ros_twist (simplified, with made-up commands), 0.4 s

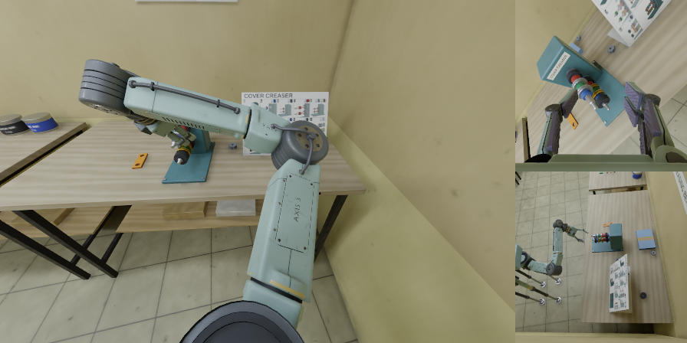R 778 125 256, 72 -19 -67, -64 -55 -54, 76. Base. Head -12 40. Camera 239 -17 504, 75 -15 -64, -20 -98 0

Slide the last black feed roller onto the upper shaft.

twist: {linear: {x: 0.006, y: -0.033, z: 0.073}, angular: {x: 0.48, y: 0.29, z: -0.20}}
gripper: {position: 0.076}
cmd_vel: {linear: {x: 0.000, y: 0.000}, angular: {z: 0.000}}
head: {pan: 0.00, tilt: 0.00}
